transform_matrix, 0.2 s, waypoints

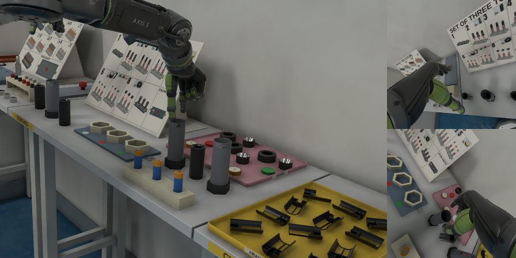R 317 -567 139, 0 0 -100, 99 13 0, 33, tips 15 13 124, 15 80 125, 6 43 74, -10 40 66, -21 39 60. L 465 -13 259, 0 0 -100, -100 0 0, 96, tips 15 12 123, 21 -106 124, 4 -106 125, -13 -107 122, -28 -104 102. Base. Camera -569 -1053 422, 85 43 -31, 47 -88 7
right matrix: -0.132 0.991 0.000 0.317 0.991 0.132 0.002 -0.567 0.003 0.000 -1.000 0.139; gripper: 0.033; thumb: 0.015 0.013 0.124; index: 0.015 0.080 0.125; middle: 0.006 0.043 0.074; ring: -0.010 0.040 0.066; little: -0.021 0.039 0.060
left matrix: 0.000 -1.000 -0.002 0.465 -1.000 0.000 0.002 -0.013 -0.002 0.002 -1.000 0.259; gripper: 0.096; thumb: 0.015 0.012 0.123; index: 0.021 -0.106 0.124; middle: 0.004 -0.106 0.125; ring: -0.013 -0.107 0.122; little: -0.028 -0.104 0.102
base: 0.000 0.000 0.000

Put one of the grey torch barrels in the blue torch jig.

right matrix: 0.103 0.995 0.000 0.317 0.995 -0.103 0.003 -0.566 0.003 -0.001 -1.000 0.140; index: 0.016 0.079 0.125; middle: 0.006 0.043 0.075
left matrix: 0.000 -1.000 -0.001 0.465 -1.000 0.000 0.001 -0.013 -0.001 0.001 -1.000 0.259
